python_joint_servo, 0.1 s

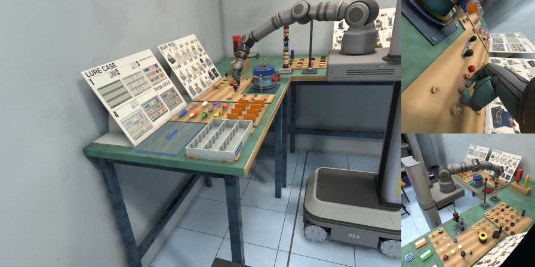R joints 26 79 27 44 15 56 -113, 630 -49 820, 20 -4 -98, 18 98 0, 0, tips 14 29 91, 16 45 92, 5 37 57. Torso joints 588. Base. Camera 167 1428 1223, 40 -82 -42, -91 -39 -11
arm.servo_j([0.462, 1.385, 0.468, 0.764, 0.256, 0.979, -1.979])
arm.gripper.move(0.000)
arm.move_thumb(0.014, 0.029, 0.091)
arm.move_index(0.016, 0.045, 0.092)
arm.move_middle(0.005, 0.037, 0.057)
torso.move(0.588)
base.move(0.000, 0.000, 0.000)

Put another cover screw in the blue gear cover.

arm.servo_j([0.466, 1.374, 0.469, 0.773, 0.256, 0.981, -1.977])
arm.move_thumb(0.015, 0.031, 0.089)
arm.move_index(0.016, 0.043, 0.091)
arm.move_middle(0.005, 0.037, 0.058)
